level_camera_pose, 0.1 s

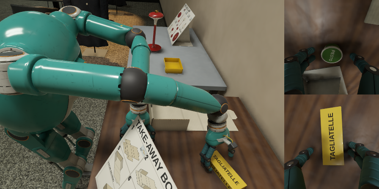R 315 608 380, 25 93 -26, -91 12 -40, 90, tips 0 -57 146, 12 51 147, -12 51 147. L 8 608 453, 1 98 -21, 100 1 6, 91, tips 0 57 146, 12 -51 147, -12 -51 147. Base. Camera 637, 3 63 78, 100 -5 0
R579652345525593474409512460090t500500500i500500500m500500500 L502652363501598479600501506091t500500500i500500500m500500500 B500500500

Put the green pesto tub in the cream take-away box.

R578654345525593474409513460079t500508500i500493500m500496500 L502654363501598479600500506079t500492500i500507500m500505500
